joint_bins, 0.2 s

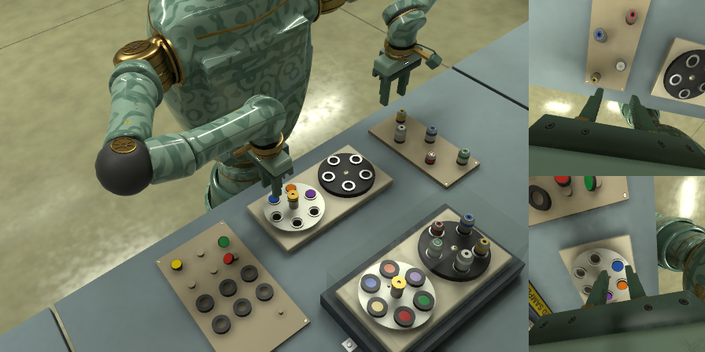R joints 108 35 -107 136 -121 91 -17, 326 -118 934, 1 0 -100, -100 -1 -1, 30. L joints 118 70 -107 144 128 -104 105, 317 261 985, -1 0 -100, 0 -100 0, 47. Torso joints 298. Camera 936 -494 1764, -58 34 -74, 58 81 -8

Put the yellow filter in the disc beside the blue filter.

139 153 127 139 135 131 111 69 128 128 128 128 128 128 128 110 128
